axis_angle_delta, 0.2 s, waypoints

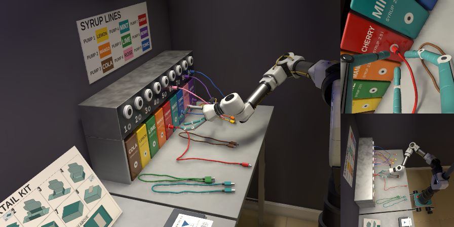R 717 -251 967, 90 -2 -44, -44 7 -90, 35, tips 0 -24 199, 20 12 199, -20 12 199. Base. Camera 128 1101 1681, 40 -82 -41, -91 -39 -10

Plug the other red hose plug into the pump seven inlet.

position: -5.3 0.1 3.8; rotation: 0.79 0.37 -0.48 20.7; gripper: 0.7; thumb: 0.0 1.5 -0.4; index: -1.9 -1.1 -0.6; middle: 1.9 -1.1 -0.6
base: 0.0 0.0 0.0
